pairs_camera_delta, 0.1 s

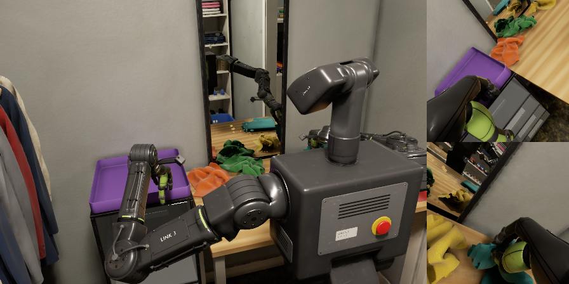R 472 27 1555, 5 68 73, -1 -73 68, 0, tips 18 46 121, 22 62 126, 5 59 125, -13 53 122, -28 54 109. L -162 174 1104, 6 92 40, -11 40 -91, 71, tips 15 -4 125, 21 -90 125, 4 -90 125, -12 -91 121, -27 -92 108. Base. Camera 1580, -6 -92 -40

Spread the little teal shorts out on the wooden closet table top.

R: position x=+6 y=-39 z=-21 rotation rx=+3.2 ry=-4.1 rz=-1.2 thumb thumb_x=+1 thumb_y=+23 thumb_z=-12 index index_x=-2 index_y=-23 index_z=-9 middle middle_x=+0 middle_y=-10 middle_z=-5 ring ring_x=+0 ring_y=-1 ring_z=+0 little little_x=+0 little_y=+0 little_z=+0 | L: position x=+0 y=+0 z=+0 grip=-7 thumb thumb_x=+0 thumb_y=-7 thumb_z=+0 index index_x=+0 index_y=+4 index_z=+0 middle middle_x=+0 middle_y=+3 middle_z=+0 ring ring_x=+0 ring_y=+1 ring_z=+0 little little_x=+0 little_y=+1 little_z=+0 | base forward=+0 left=+0 turn_left=+0.0
